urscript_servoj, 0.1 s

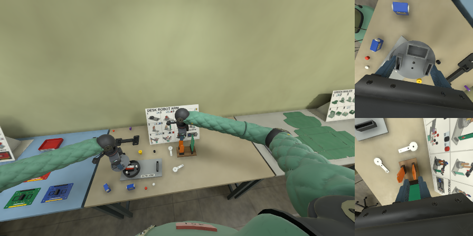R joints 50 39 -71 113 -121 94 -21, 652 -110 164, 0 0 -100, 100 -4 0, 24. L joints 47 64 -77 124 59 -79 -4, 547 303 123, 1 0 -100, 91 42 1, 84. Torso joints 930. Base. Camera 145 -9 843, 72 -10 -69, -14 -99 0
servoj([0.8807, 0.6859, -1.2315, 1.9665, -2.1058, 1.6438, -0.3672]) # right
rq_move(200) # right
servoj([0.8190, 1.1140, -1.3485, 2.1683, 1.0262, -1.3736, -0.0655]) # left
rq_move(61) # left
set_torso([0.930])
set_base([0.000, 0.000, 0.0000])

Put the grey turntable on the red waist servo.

servoj([0.8633, 1.0740, -1.3965, 2.1876, 1.0267, -1.3938, -0.2692]) # left
rq_move(83) # left
set_base([0.000, 0.000, 0.0002])
